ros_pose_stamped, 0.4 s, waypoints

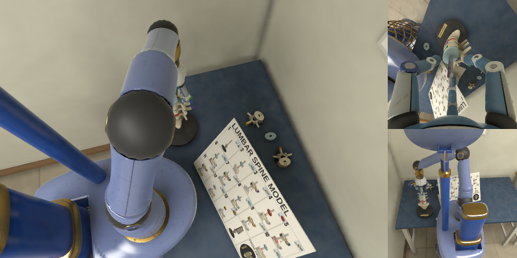R 239 323 284, 0 1 -100, 100 7 0, 51, tips 0 -34 147, 29 16 146, -29 17 146. Base. Camera 208 -142 1001, 8 41 -91, 97 -25 -3
pose: {position: {x: 0.2393, y: 0.3228, z: 0.2838}, orientation: {x: -0.683, y: -0.730, z: -0.003, w: 0.001}}
gripper: {position: 0.0512}
thumb: {thumb_x: 0.0000, thumb_y: -0.0336, thumb_z: 0.1470}
index: {index_x: 0.0294, index_y: 0.0165, index_z: 0.1464}
middle: {middle_x: -0.0289, middle_y: 0.0168, middle_z: 0.1464}
base: {forward: 0.0000, left: 0.0000, turn_left: 0.000}

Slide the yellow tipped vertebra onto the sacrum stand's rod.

pose: {position: {x: 0.2854, y: 0.2944, z: 0.2846}, orientation: {x: -0.428, y: -0.904, z: 0.000, w: 0.001}}
gripper: {position: 0.0570}
thumb: {thumb_x: 0.0000, thumb_y: -0.0366, thumb_z: 0.1460}
index: {index_x: 0.0314, index_y: 0.0185, index_z: 0.1464}
middle: {middle_x: -0.0319, middle_y: 0.0188, middle_z: 0.1464}
base: {forward: 0.0001, left: -0.0001, turn_left: 0.000}
